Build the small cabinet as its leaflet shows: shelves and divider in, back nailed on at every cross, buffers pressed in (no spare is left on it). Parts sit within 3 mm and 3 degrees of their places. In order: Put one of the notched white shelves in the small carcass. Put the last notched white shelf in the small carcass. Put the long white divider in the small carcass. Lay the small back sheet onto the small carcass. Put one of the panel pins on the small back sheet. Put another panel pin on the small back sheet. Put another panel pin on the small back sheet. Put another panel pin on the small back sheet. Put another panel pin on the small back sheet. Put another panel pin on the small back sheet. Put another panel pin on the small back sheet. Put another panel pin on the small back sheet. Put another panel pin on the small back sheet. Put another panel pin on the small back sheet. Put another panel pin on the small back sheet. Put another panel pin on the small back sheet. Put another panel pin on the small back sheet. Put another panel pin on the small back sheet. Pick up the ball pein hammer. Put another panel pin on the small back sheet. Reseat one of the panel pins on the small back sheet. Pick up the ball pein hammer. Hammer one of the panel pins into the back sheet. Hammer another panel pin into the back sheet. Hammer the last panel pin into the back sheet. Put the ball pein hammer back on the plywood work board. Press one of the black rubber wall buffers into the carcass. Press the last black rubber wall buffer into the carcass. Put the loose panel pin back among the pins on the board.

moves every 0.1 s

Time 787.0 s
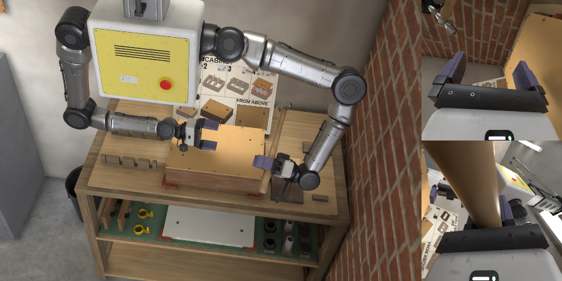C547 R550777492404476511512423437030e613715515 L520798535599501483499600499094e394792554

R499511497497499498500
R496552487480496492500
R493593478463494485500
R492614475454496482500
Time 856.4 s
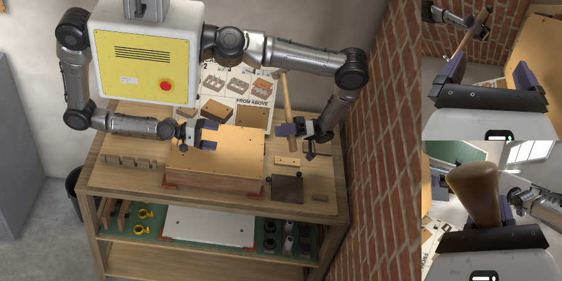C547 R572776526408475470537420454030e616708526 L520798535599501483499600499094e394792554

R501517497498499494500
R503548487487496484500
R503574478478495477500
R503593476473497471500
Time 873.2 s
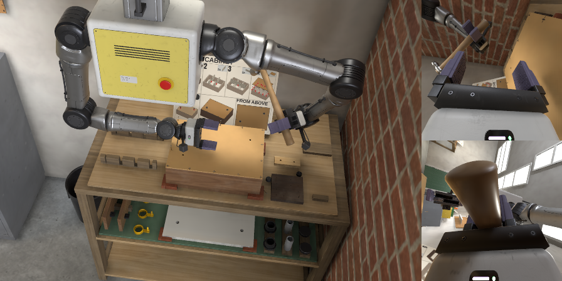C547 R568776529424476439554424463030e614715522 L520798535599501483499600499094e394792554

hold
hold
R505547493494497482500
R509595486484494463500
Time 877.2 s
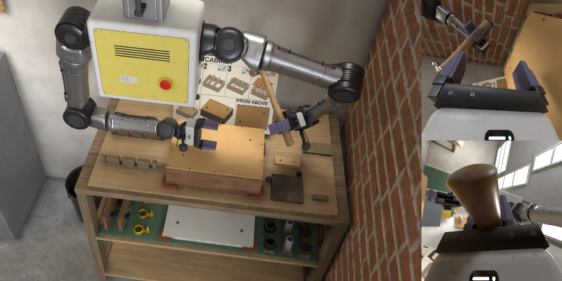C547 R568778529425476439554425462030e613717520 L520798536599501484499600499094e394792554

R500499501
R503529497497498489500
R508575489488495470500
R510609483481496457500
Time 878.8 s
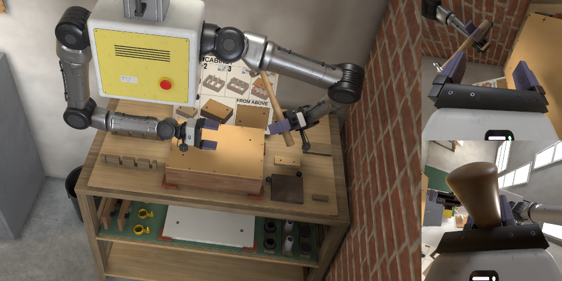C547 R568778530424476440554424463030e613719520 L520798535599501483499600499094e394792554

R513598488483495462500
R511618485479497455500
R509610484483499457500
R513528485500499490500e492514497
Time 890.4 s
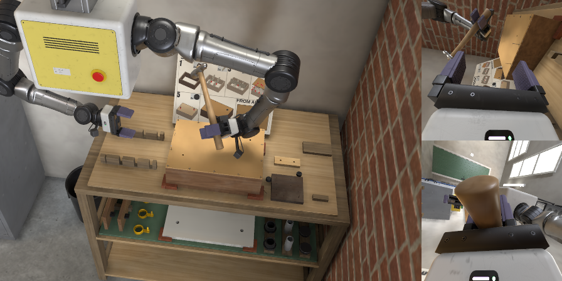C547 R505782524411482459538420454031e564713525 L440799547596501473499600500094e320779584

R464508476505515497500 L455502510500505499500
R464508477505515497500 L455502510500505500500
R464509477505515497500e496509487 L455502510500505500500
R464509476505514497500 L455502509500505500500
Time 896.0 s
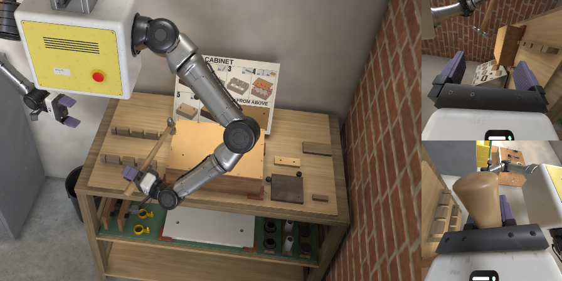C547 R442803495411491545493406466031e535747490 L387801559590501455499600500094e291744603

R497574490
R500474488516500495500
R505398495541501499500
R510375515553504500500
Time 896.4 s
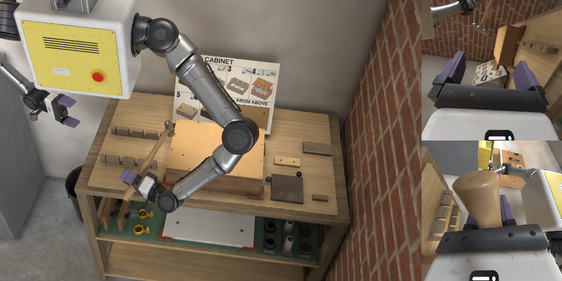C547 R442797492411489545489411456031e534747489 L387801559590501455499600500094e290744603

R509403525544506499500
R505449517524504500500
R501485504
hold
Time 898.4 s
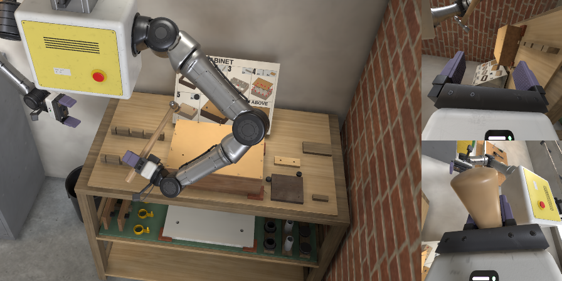C547 R444791498412483545489415448030e541739491 L388801559590501455499600500094e290744603

R493620489447495499500
R494612488451498498500
R496526485491500496500
R499431486530500497500
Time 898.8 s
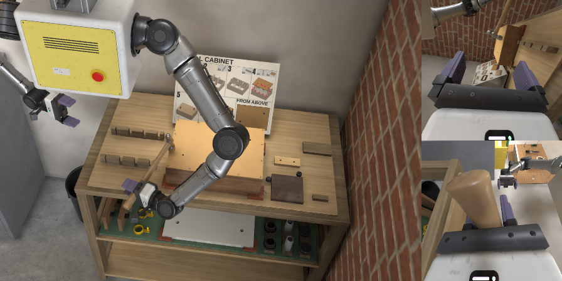C547 R440816493411500545490402481031e528755491 L387800559590501455499600500094e291744603

R507381503550502499500
R512385524553505498500
R509427524535505499500
R503469511
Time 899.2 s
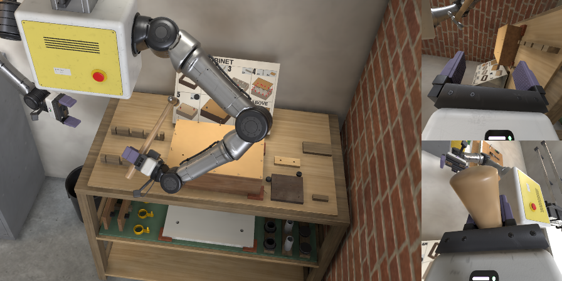C547 R444781499412478543486427433030e543737492 L388801559590501456499600500094e290744603

R500494500503501501500
R500498500
hold
R499507500499499498500
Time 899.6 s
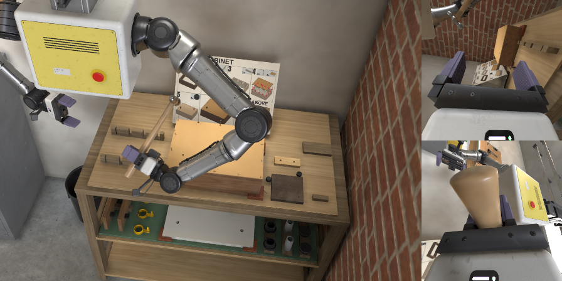C547 R444779499413475543487427433030e543737492 L387801559590501455499600500094e290744603

R496546495481497498500
R492590491460495499500
R491621488447495499500
R492612488452498498500
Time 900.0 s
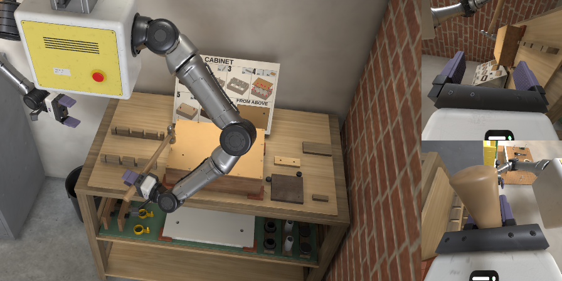C547 R441817496411499545494401486031e533751491 L387801559590501455499600500094e291744603

R497527486491500496500
R501430486530500497500
R509380503550502499500
R512383526552505499500
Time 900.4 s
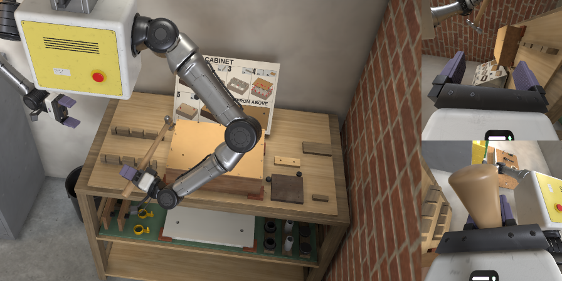C547 R442792494412485544488416448030e536745489 L387801558590501455499600499094e290744603

R508427527535505499500
R503469512
hold
hold
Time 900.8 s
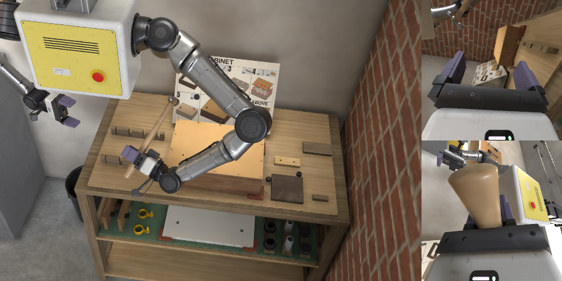C547 R444779499413476543487427433030e543737492 L387801559590501455499600500094e290744603

R498546497481497499500
R495594491460494499500
R492625487445495500500
R492612487451498498500
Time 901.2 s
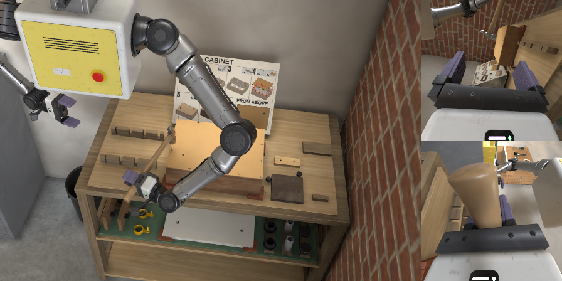C547 R441817496411499545494401486030e533751492 L387801559590501455499600500094e291744603

R497526486491500495500
R501431487530500496500
R509380504549502499500
R512384527552505499500
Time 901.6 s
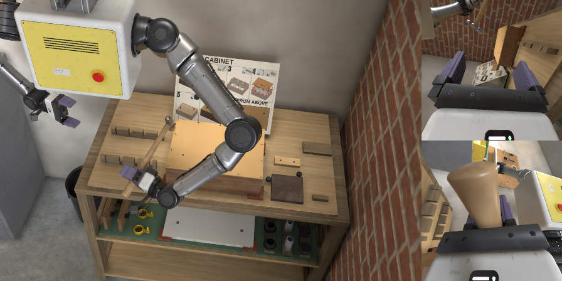C547 R442798493411489545489411456031e536745489 L387801559590501455499600500094e290744603

R509426528535505499500
R503469512515503500500
hold
hold
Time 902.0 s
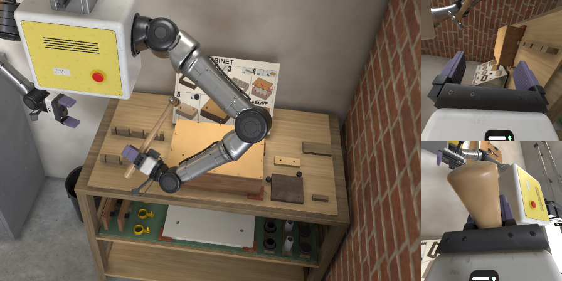C547 R444779500414475544487427433030e543737492 L387801559590501455499600500094e290744603

R498545496481496498500
R497592491459493499500
R494624487446495500500
R493616487451498498500
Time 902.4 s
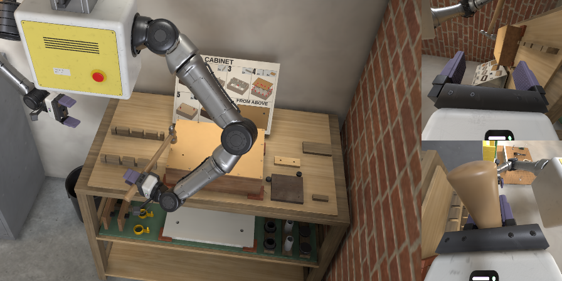C547 R443810497411494545494403475030e534751492 L387801559590501455499600500094e291744603

R496535486488500496500
R500437486528500496500
R508381502549502498500
R513379525552505499500
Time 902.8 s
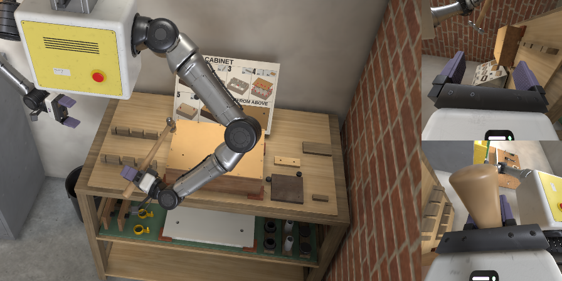C547 R443793495412486545488415449031e536745489 L387801558590501455499600499094e290744603

R510421528536505500500
R504465514516503500500
hold
R500497499502500499500
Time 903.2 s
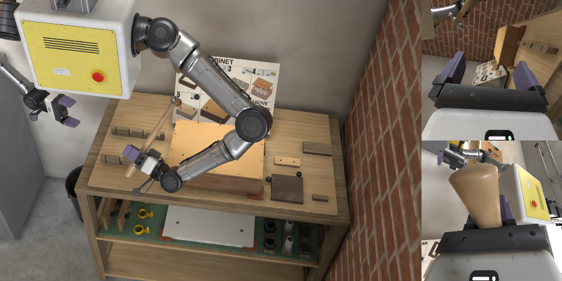C547 R444779500413476544487427433030e544737492 L387801559590501455499600500094e290744603

hold
R500504500500499498500
R496542495483497499500
R491587490463495499500
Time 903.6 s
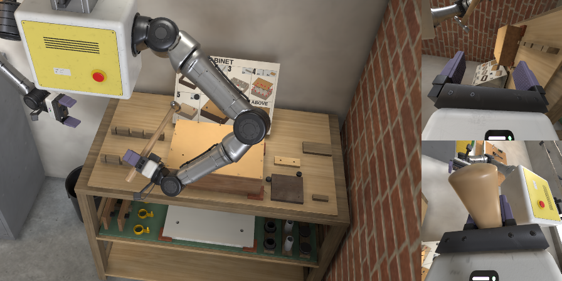C547 R444790499412482545490416447030e542739492 L388801559590501455499600500094e290744603

R489618487449496499500
R490619487449498498500
R495544485483499496500
R499445485525500496500
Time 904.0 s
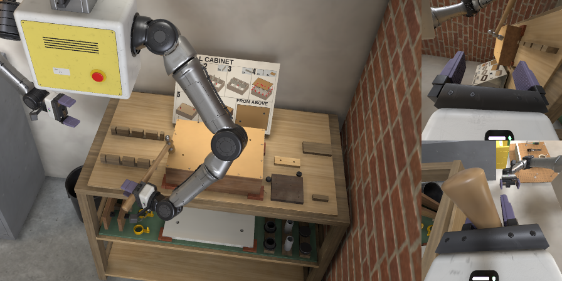C547 R440820494411502545490402485031e527757491 L387800559590501455499600500094e291744603

R507385501548501498500
R513378527554505499500
R510416532539505499500
R504461517518503500500
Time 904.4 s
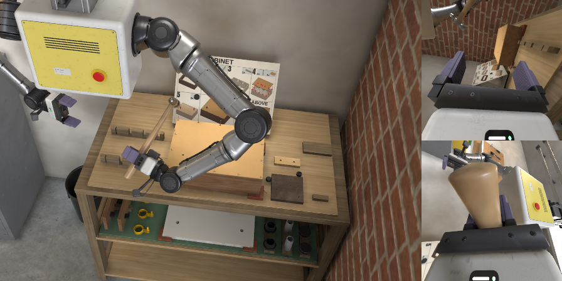C547 R444781501412477543486427433030e543738492 L388801559590501456499600500094e290744603

hold
R500498499
hold
hold
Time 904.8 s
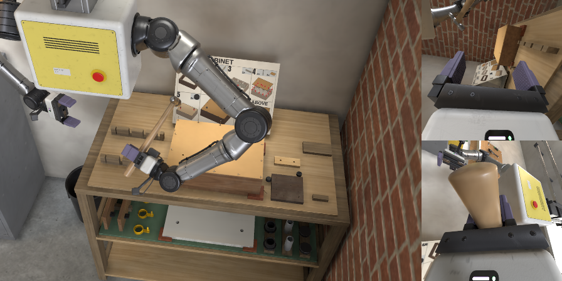C547 R444780501413476543487427433030e543737492 L387801559590501455499600500094e290744603

R496545494481497498500
R493591489459494499500
R491622486446495500500
R492615486451498497500
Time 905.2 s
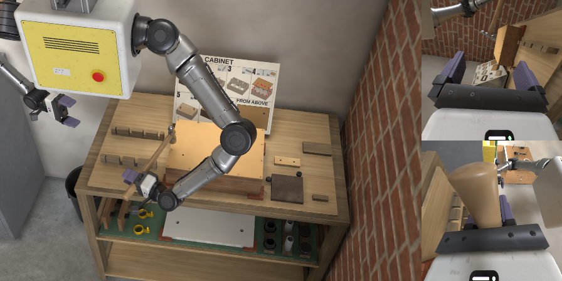C547 R441810497411494545494403476030e533751492 L387801559590501455499600500094e291744603

R496535483488499495500
R499439483527499497500
R508383503548501499500
R514379530553505499500
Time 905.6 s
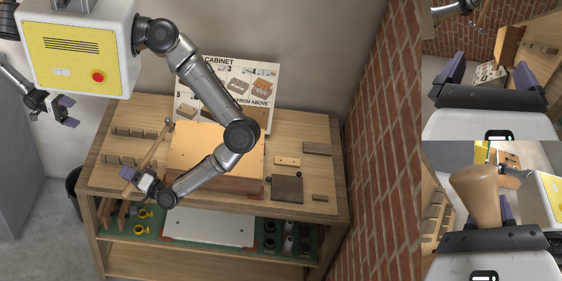C547 R441800493411490544489410459031e535746489 L387801559590501455499600500094e290744603

R511420533537505500500
R504465516516503501500
hold
R499498499
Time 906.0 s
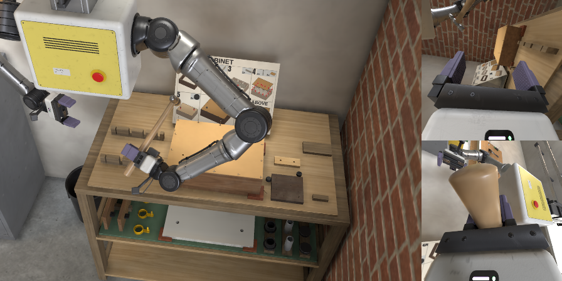C547 R443780501413476544488426434030e543737492 L387801559590501455499600500094e290744603

R500504500500499498500
R498541496483497498500
R494586489463495499500
R492616485449496499500
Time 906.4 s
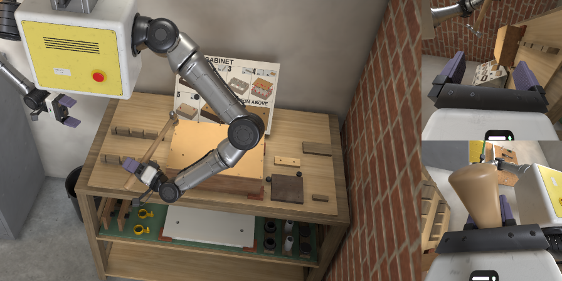C547 R442802499412490545493407465030e538745492 L387801559589501455499600500094e291744603

R492619486449498498500
R496544484483499496500
R500445482526499496500
R508385499548501498500
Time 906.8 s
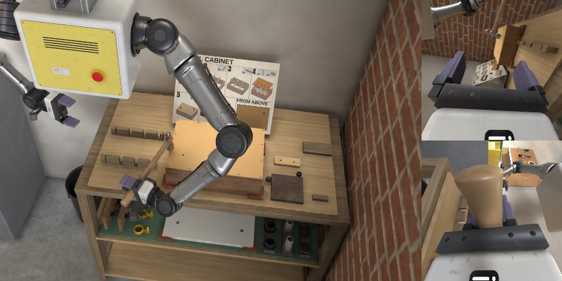C547 R440814493411499545490403478032e531752490 L387801559590501455499600500094e290744603

R513376527554505499500
R510415534538505499500
R504461518518503501500
R500491502
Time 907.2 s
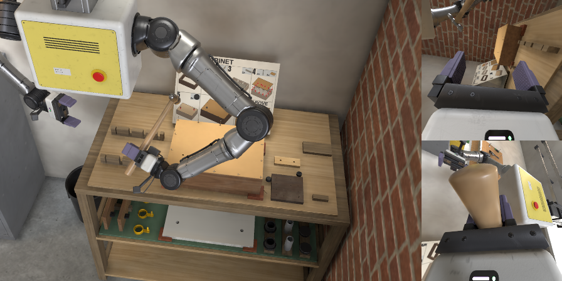C547 R444779502413477543487427433030e544737493 L387801559590501456499600500094e290744603

hold
R500503500500500498500
R499537496485497498500
R496582487465494498500
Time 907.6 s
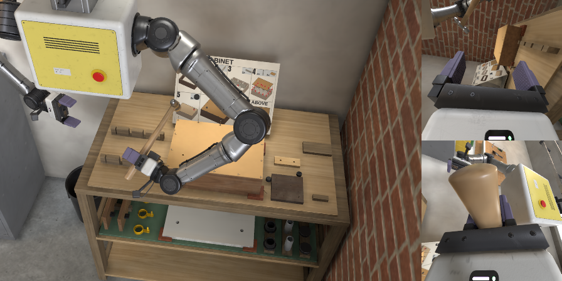C547 R444789500412482545490416446030e542739492 L388801559590501455499600500094e290744603

R492615483450495499500
R491623483447498498500
R493553482479500496500
R496453480522500496500
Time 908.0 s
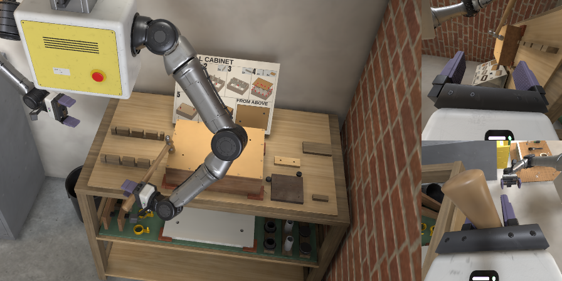C547 R440824495411504546491401492035e527757491 L387801559589501455499600500094e291744603

R505388497547501498500
R513376528554504499500
R512411537541505499500
R506457521520503500500
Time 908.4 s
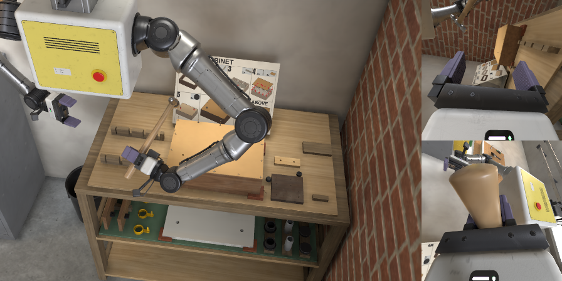C547 R443782500412479543487424436031e543738492 L388801559590501456499600500094e290744603

R501488503
hold
R500501501
R498533497487498498500
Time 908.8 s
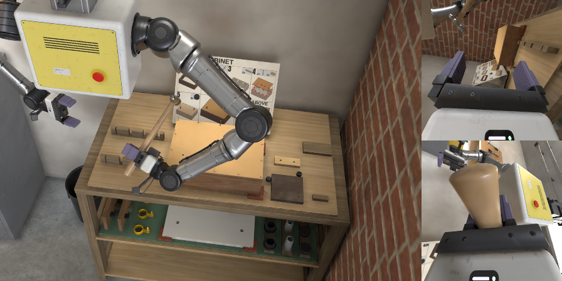C547 R444780501413476543488425435030e543737493 L387801559590501455499600500094e290744603

R494578490466495498500
R490612486450495499500
R490624486446497498500
R494562485475499497500
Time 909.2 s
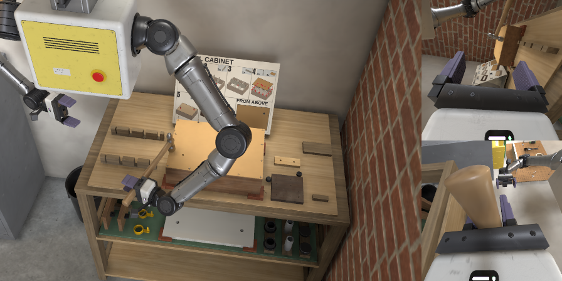C547 R440824496411504545493400495037e530755493 L387801559589501455499600500094e291744603

R499463481520500496500
R508393496546501498500
R515373525555504499500
R514404538543506499500
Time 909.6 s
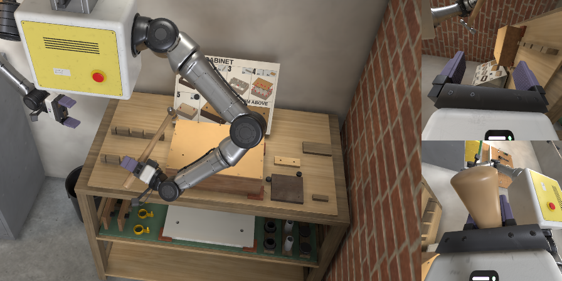C547 R443785499412481543489420442031e540742491 L387801559590501455499600500094e290744603

R507451524522504500500
hold
R500498499
hold
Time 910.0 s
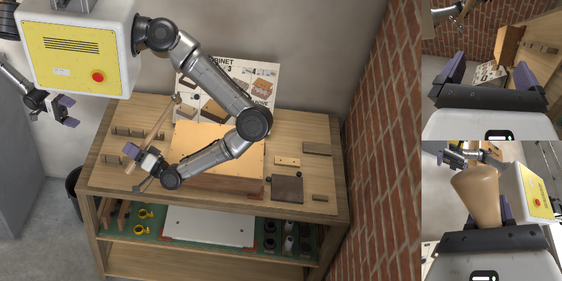C547 R444779502413476544489425435030e544737493 L387801559590501455499600500094e290744603

R498528496489497498500
R494571486467494499500
R491607481450495500500
R490622481445498499500
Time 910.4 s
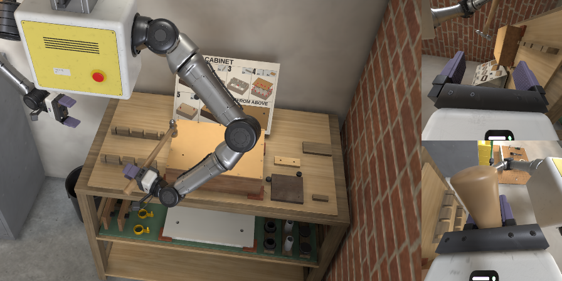C547 R442810497411496545496402483030e536748492 L387801559590501455499600500094e291744603

R492571481471499497500
R495472478517499495500
R504398490540500499500
R515375521550504500500
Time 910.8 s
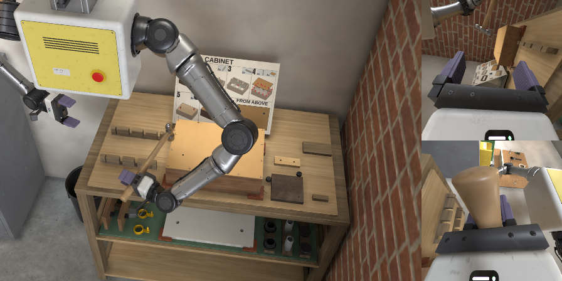C547 R441797492411490544491408461030e534748489 L387801558590501455499600499094e290744603

R518399541543506500500
R511445529524503501500
R503481508508501501500
hold
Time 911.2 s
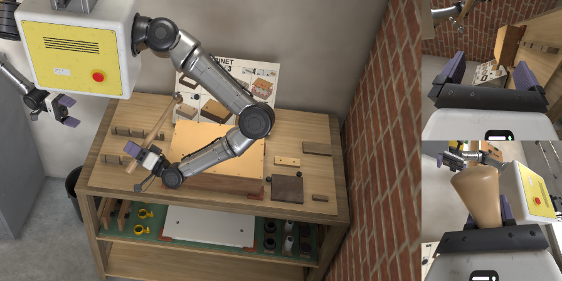C547 R445777502413476543490423437030e546736494 L387801559590501455499600500094e291744603

hold
R495548494481497498500
R490596485459494499500
R486625480446496500500
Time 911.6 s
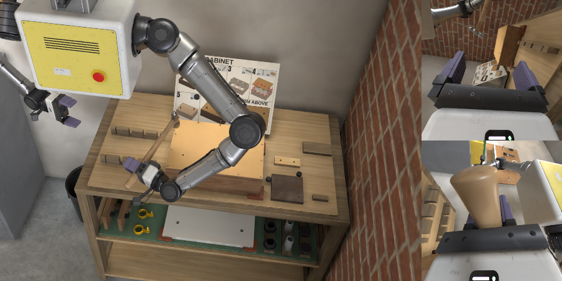C547 R442802498411491545496404472030e539744493 L387801559589501455499600500094e291744603

R487616481451498497500
R493533479489499495500
R499437479528500497500
R511382501547501500500
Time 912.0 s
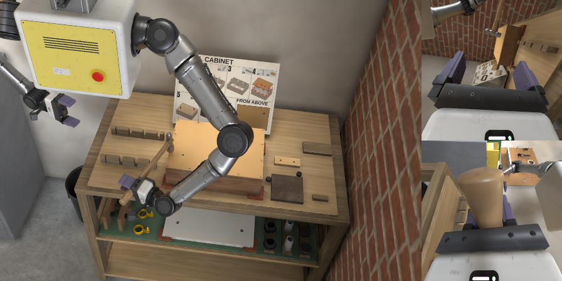C547 R439811491411498545492402481032e531751489 L387801559590501455499600500094e290744603

R521379536551505500500
R519417543536505500500
R508462521517503500500
R500490502504501501500
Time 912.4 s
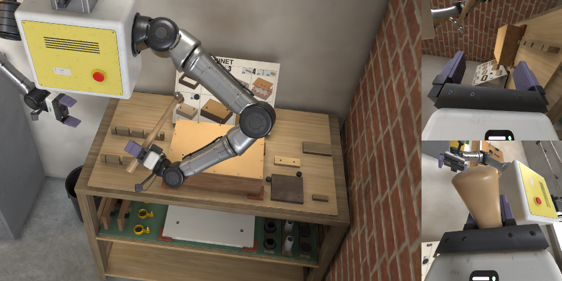C547 R445777502413477543490422438030e546735495 L387801559590501455499600500094e290744603

R499498499
hold
hold
hold
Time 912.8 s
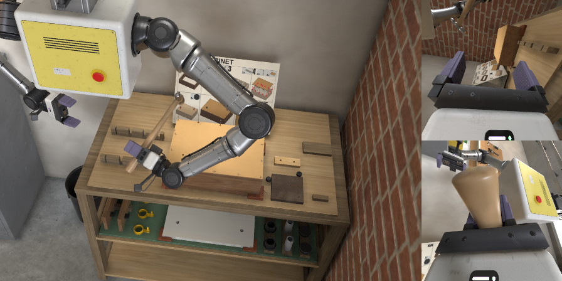C547 R445777502413475543491422438030e546736494 L387801559590501455499600500094e290744603

R500499499
R501499498
hold
hold
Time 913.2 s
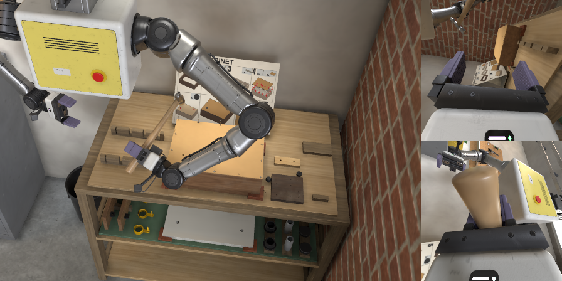C547 R446777502413476543491422438030e546735494 L387801559590501455499600500094e290744603

hold
R493545494481497498500
R487591486459494498500
R483622481446495500500
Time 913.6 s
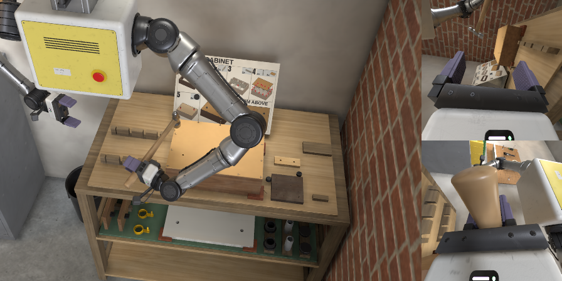C547 R444795499412487545495407464030e540744493 L388801559589501455499600500094e291744603

R484614481451498497500
R492534479489500495500
R500437478527499497500
R513383503547501500500
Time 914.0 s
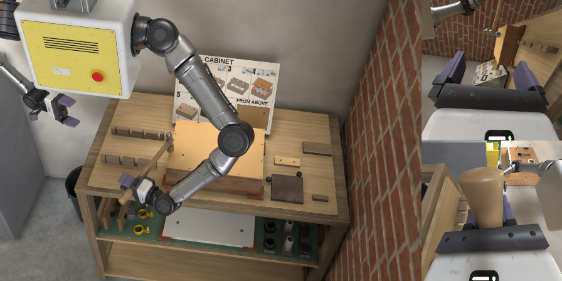C547 R439803490411494544493404474031e532750489 L387801559590501455499600500094e290744603

R522379539551504500500
R518419546536505500500
R507463523517503500500
R500492502
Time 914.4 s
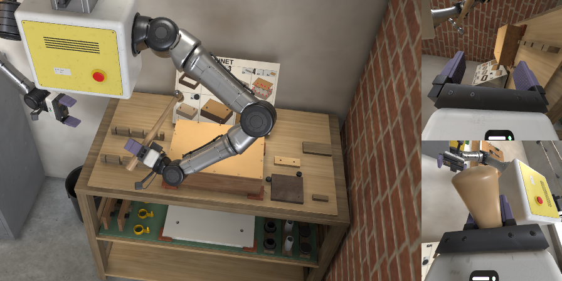C547 R445776503413477543491421439030e547735495 L387801559590501455499600500094e291744603

hold
R501500501502500499500
hold
R497516496494498498500
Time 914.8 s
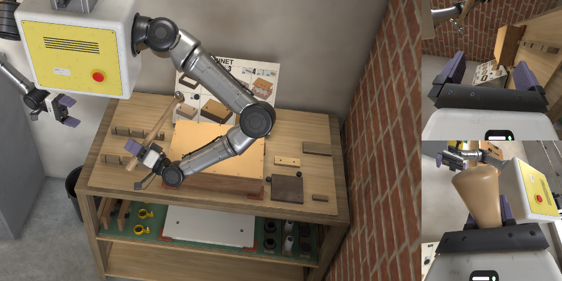C547 R446776503413476543492421439030e546735495 L387801559590501455499600500094e290744603

R490559489474496498500
R485601482456495499500
R482625479446497499500
R486592477461499497500
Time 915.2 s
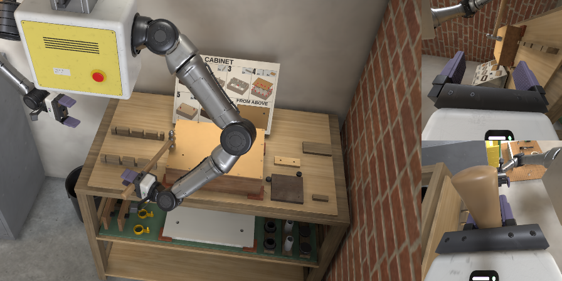C547 R439817496411502545497400498032e533752493 L387801559589501455499600500094e291744603

R494495474506499495500
R505411483535499499500
R517380519549503501500
R521400546545505501500
